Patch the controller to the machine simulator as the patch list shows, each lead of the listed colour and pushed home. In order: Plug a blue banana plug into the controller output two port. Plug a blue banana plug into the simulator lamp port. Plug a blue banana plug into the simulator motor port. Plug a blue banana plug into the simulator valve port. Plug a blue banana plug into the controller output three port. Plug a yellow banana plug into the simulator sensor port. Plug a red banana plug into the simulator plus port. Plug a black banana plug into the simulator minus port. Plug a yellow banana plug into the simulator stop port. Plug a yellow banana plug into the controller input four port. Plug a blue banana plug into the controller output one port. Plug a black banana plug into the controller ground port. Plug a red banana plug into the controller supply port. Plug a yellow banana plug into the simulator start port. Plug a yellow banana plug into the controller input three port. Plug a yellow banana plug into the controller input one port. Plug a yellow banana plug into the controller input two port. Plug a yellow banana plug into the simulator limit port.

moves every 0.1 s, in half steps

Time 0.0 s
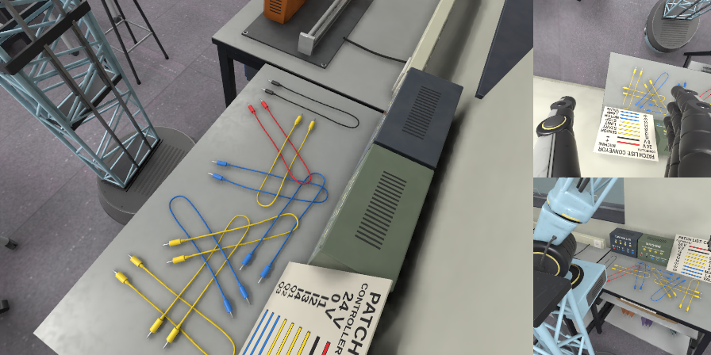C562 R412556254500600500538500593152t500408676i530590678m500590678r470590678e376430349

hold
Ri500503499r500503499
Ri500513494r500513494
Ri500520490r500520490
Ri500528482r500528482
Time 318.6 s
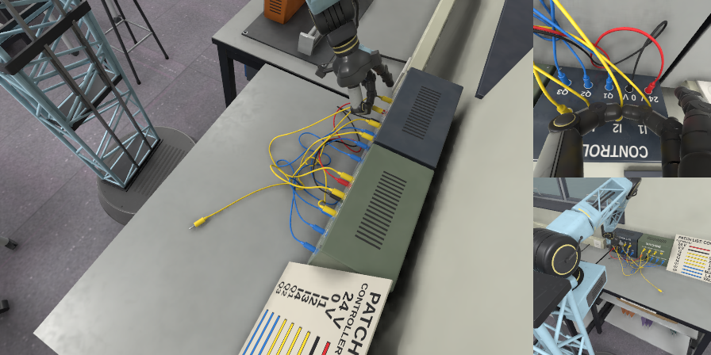C562 R579649383554580475543499590000t500488659i530595676m500508662r470594677e478503365

R511500491t500511493m500481488
R512500493t500513491m500480486
R514500492t500514491m500478485
R515500490t500515490m500476483
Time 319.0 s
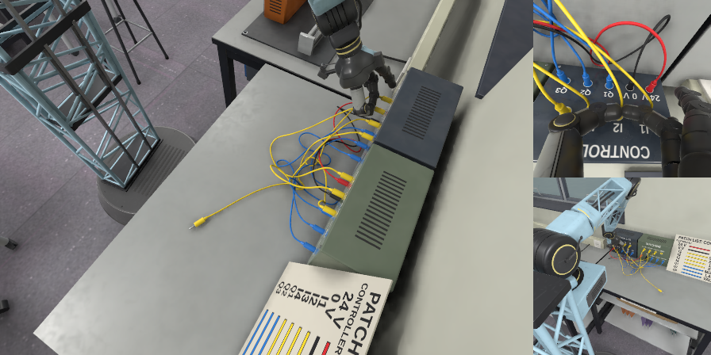C562 R580649382554580475543499590000t500489659i530595676m500508661r470594677e478503366

R514500492
R508500494
hold
hold
R505498496t500513491i500501499m500478485r500502499
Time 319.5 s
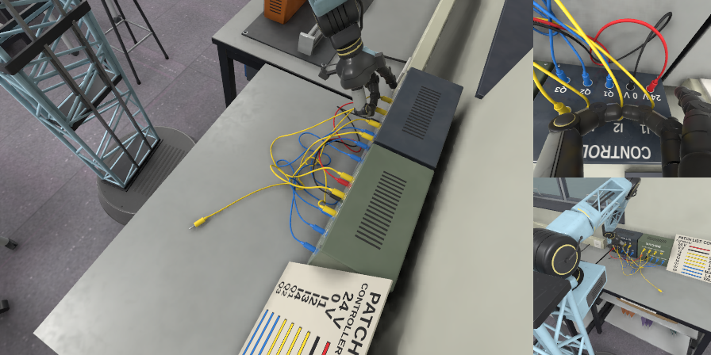C562 R581649381554580475543499590000t500489658i530595676m500508661r470594677e478503366

R503498498t500505495i500512494m500489491r500512494
R503492498t500493498i500523487m500506497r500521488
R503482498t500487500i500522487m500515499r500522486
R503476498t500486501i500516489m500516500r500519486
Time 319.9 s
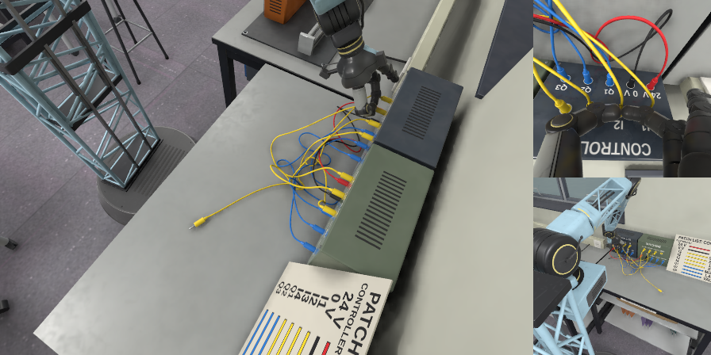C562 R581647381555580475543499590004t500484657i530614666m500512658r470612667e478502366

R498474501t500490501i500510492m500512502r500513490
R488466507i500507494
R476462511t500499500m500501500
R472464510502510503500
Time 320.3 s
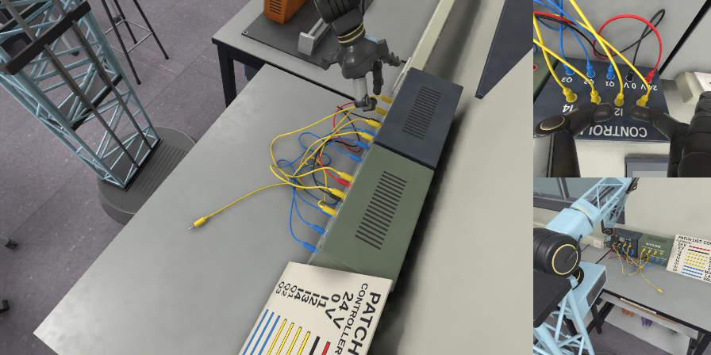C562 R579640382555580475543499590025t500475658i530624658m500523660r470625657e476495366

R467472503505522506500
R453476489506534508500
R430480474509542508500
R413486454510546510500
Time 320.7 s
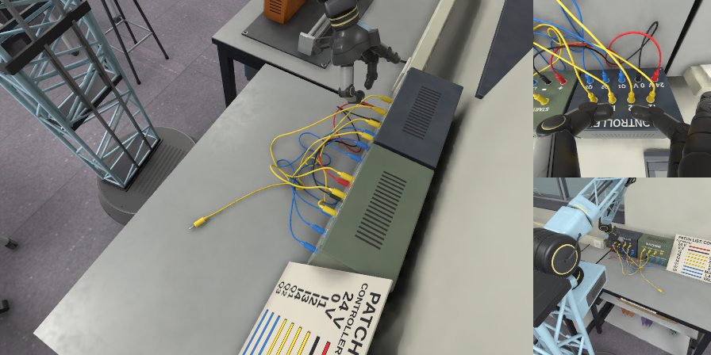C562 R568635380545584468562497578025t500475658i530624657m500523660r470625657e473486366

R404496441511546507500e466474463
R402504437511544507500e462482456
R399510434511544507500e461486454
R400510432509544505500e460488456
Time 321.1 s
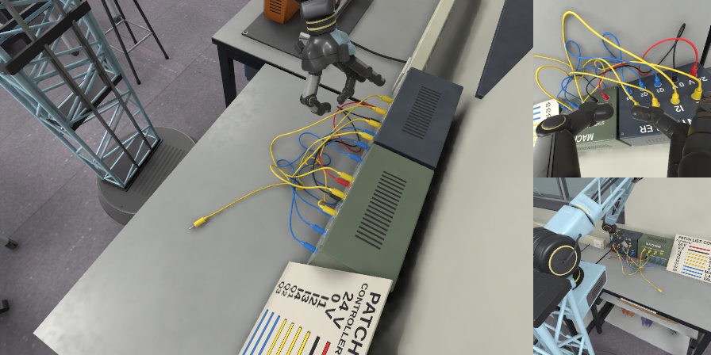C562 R546635367529588463585494553025t500475658i530624657m500523660r470625657e465482358

R401512430508542504500e455488454
R402514428510542503500e453492450
R403514426510540503500e450494450
R404516428508540501500e447496450
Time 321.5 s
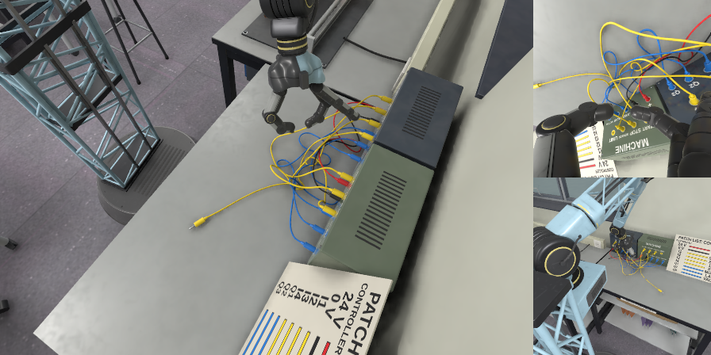C562 R524638351517591462597492524025t500475658i530624657m500523660r470625657e455479347

R407520428510540500500e449502451
R407522428510540500500e445502450
R407522428509542498500e441506448
R406526429509542498500e439510449
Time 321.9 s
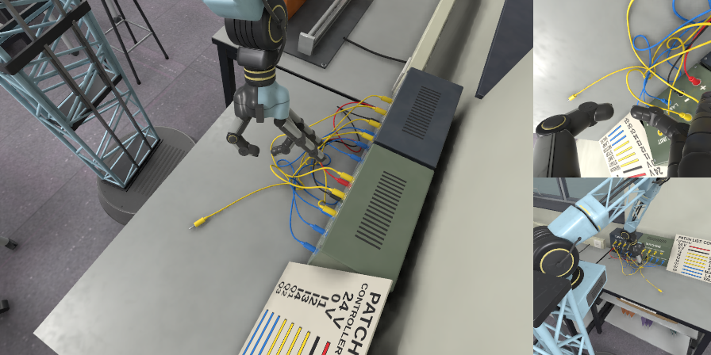C562 R503642336506593465599490492025t500475658i530624657m500523660r470625657e442480335

R407532431509542498500e437514450
R410538431509544495500e435522450
R411544433508544494500e435528450
R415554435508546494500e437540450
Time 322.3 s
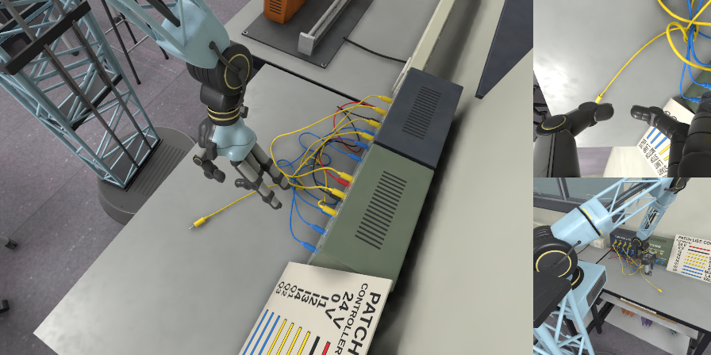C562 R483651321499595470591489459025t500475658i530624657m500523660r470625657e428484324

R424566443509550493500
R445572460507548492500
R466570473504544492500
R483558488504534492500e479558476
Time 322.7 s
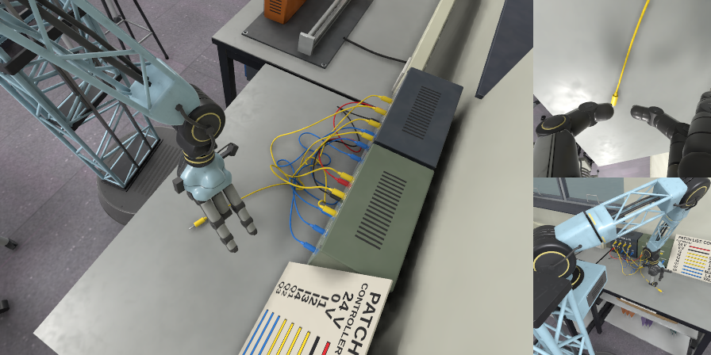C562 R470666311495597477569487429025t500475658i530624657m500523660r470625657e419497316

R491542495502524493500e484546482
R496520498500512497500
R500506500
hold
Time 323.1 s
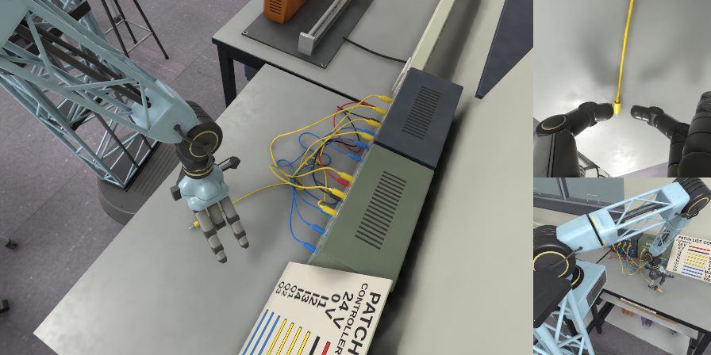C562 R469672311495598479560486421025t500475658i530624657m500523660r470625657e417503313

hold
hold
hold
hold
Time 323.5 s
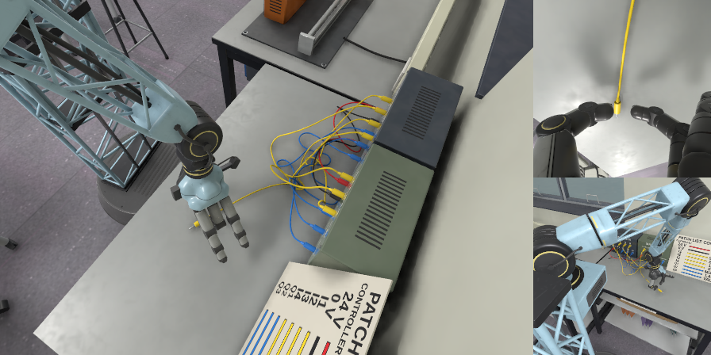C562 R469672311495598479561486422025t500475658i530624657m500523660r470625657e417503314

R500502500t500504500m500497500
R501506502t500502499m500498499
R500510503500502500500t500506497i500498502m500491496r500497502
R501510504t500502500i500500499m500498500r500499500
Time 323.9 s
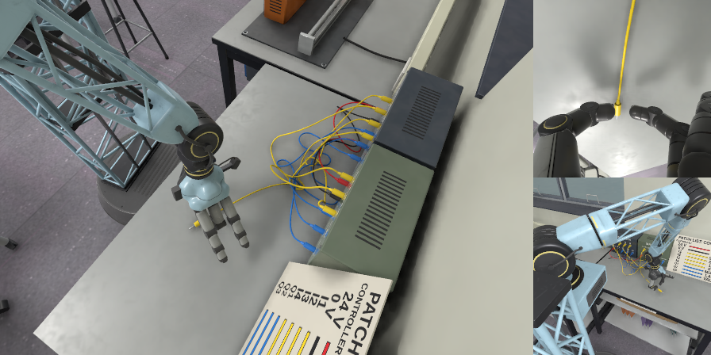C562 R469673311495598479560486421019t500478657i530624658m500520659r470624658e417504313

R500510503499502498500t500501499i500499500m500497499
R501510502t500498501i500502498m500502502r500502498
R501510502t500499501m500500501
R501510502t500504498i500502498m500492497r500498502
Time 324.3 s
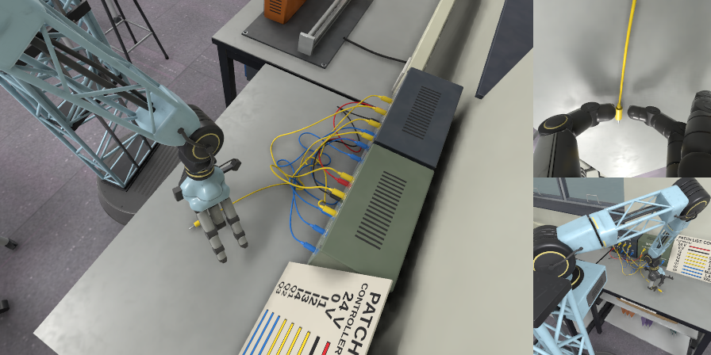C562 R469675311495597478559485421017t500478657i530621660m500519659r470624657e418506313

R498510501t500501501i500504496m500500501r500501500
R498510501i500505496
R500512500i500503497
R500512500i500505496
